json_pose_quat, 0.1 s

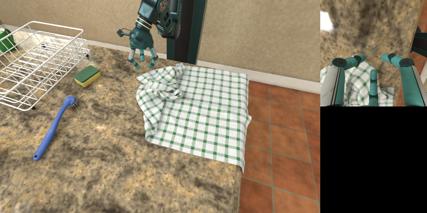R 451 -45 37, 0 -5 -100, -87 50 -3, 45, tips 0 -31 153, 26 15 152, -27 15 153. Camera 988 247 498, -57 -24 -79, -34 94 -4
{"arm": {"position": [0.451, -0.045, 0.037], "rotation": [0.012, 0.499, -0.866, 0.023], "gripper": 0.045, "thumb": [0.000, -0.031, 0.153], "index": [0.026, 0.015, 0.152], "middle": [-0.027, 0.015, 0.153]}}

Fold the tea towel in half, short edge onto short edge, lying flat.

{"arm": {"position": [0.470, -0.033, 0.054], "rotation": [0.005, 0.499, -0.866, 0.008], "middle": [-0.026, 0.015, 0.152]}}
